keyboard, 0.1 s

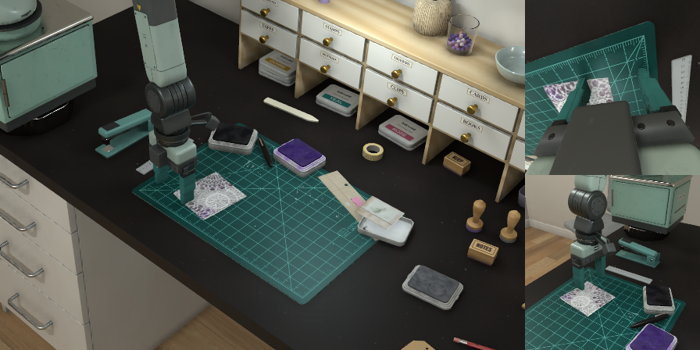R -135 1164 1362, 1 100 -1, -67 1 74, 74. Camera 1180, 2 64 77, 100 -4 0

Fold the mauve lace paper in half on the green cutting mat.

> r1
